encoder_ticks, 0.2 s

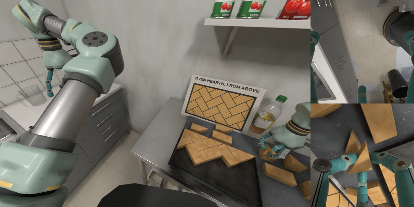R joints 103 72 -112 97 -116 95 70, 449 -472 136, 0 0 -100, -27 96 0, 25, tips 0 -19 147, 18 11 147, -18 10 147. L joints 112 -10 84 80 -63 -130 63, 485 433 379, 0 0 -100, 0 -100 0, 142, tips 0 82 147, 71 -41 147, -71 -41 147. Torso joints 477. Base. Camera 112 10 625, 77 11 -63, 14 -99 0
3216,2864,776,3149,726,3130,2839,25,0,-19,147,18,11,147,-18,10,147,3324,1940,3000,2955,1328,572,2766,142,0,82,147,71,-41,147,-71,-41,147,477,0,0,2048

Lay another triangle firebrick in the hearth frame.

3213,2875,787,3222,707,3141,3039,10,0,-10,143,7,3,141,-8,4,142,3326,1940,3000,2954,1327,572,2766,142,0,82,147,71,-41,147,-71,-41,147,477,0,0,2048
